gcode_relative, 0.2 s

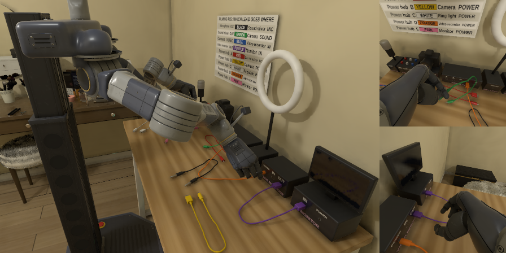R 525 -363 105, 50 0 -87, 0 -100 0, 17, tips 15 24 124, 15 69 125, 6 43 74, -10 40 66, -21 39 59. L 435 8 220, 33 -46 -82, -81 -58 0, 0, tips 10 -57 116, 20 -33 115, 6 -46 63, -10 -42 56, -22 -42 51. Base. Camera 131 -900 567, 27 87 -43, 96 -29 0

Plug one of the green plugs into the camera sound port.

T2 G91 G1 X-3.7 Y-7.1 Z-18.6 A1.0 B1.2 C5.4 S0.0
